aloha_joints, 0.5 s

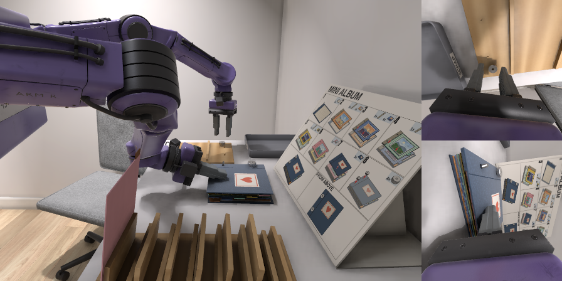R joints 85 -6 55 88 -14 105 3, 543 65 42, 93 -8 -37, 37 -3 93, 0. L joints 107 10 -10 46 27 -72 59, 645 382 63, -1 0 -100, -81 58 0, 36. Torso joints 737. Base. Camera 342 -581 348, 25 92 -30, 97 -26 0
[1.865, 0.174, -0.170, 0.798, 0.479, -1.265, 1.022, 0.38, 1.485, -0.100, 0.960, 1.535, -0.236, 1.840, 0.052, 0.00, 0.737, 0.000, 0.000, 0.000]

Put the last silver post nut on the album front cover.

[1.749, 0.199, -0.168, 0.693, 0.494, -1.250, 1.067, 0.38, 1.482, -0.100, 0.961, 1.531, -0.233, 1.835, 0.052, 0.00, 0.737, 0.000, 0.000, 0.000]
